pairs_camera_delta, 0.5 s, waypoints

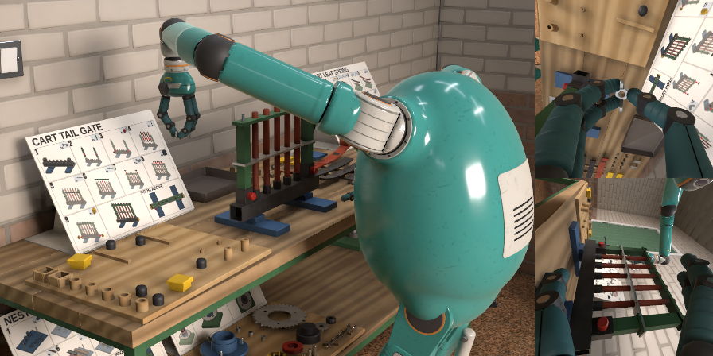R 235 -15 2076, -75 -3 -66, 28 -92 -28, 126, tips 0 -75 146, 12 74 147, -12 74 147. L -214 -113 1874, 0 96 27, -93 -10 37, 6, tips 0 12 145, 12 -11 146, -12 -10 146. Base. Camera 1523, -1 -96 -28

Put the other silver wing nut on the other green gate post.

R: position x=+0 y=+0 z=+0 thumb thumb_x=+0 thumb_y=+0 thumb_z=+0 index index_x=+0 index_y=+0 index_z=+0 middle middle_x=+0 middle_y=+0 middle_z=+0 | L: position x=+77 y=-77 z=-8 rotation rx=+0.0 ry=+4.0 rz=+0.6 grip=-6 thumb thumb_x=+0 thumb_y=-9 thumb_z=-4 index index_x=+0 index_y=+7 index_z=-3 middle middle_x=+0 middle_y=+7 middle_z=-3 | base forward=+0 left=+0 turn_left=+0.0
